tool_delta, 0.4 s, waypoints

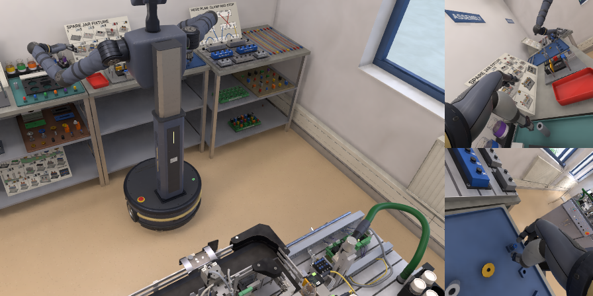R -150 1202 2307, 0 100 0, 90 0 -43, 13, tips 15 27 124, 15 66 125, 6 44 74, -10 40 66, -21 39 59. L -852 1104 2038, 33 86 38, -56 50 -66, 96, tips 15 12 123, 21 -106 124, 4 -106 125, -13 -107 122, -28 -104 102. Base. Camera 1247, 5 65 76, 100 -8 0

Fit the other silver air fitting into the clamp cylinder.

R500500508500500500499t500500500i500500500m500499500r500500500l501500500 L500500500 B500500500
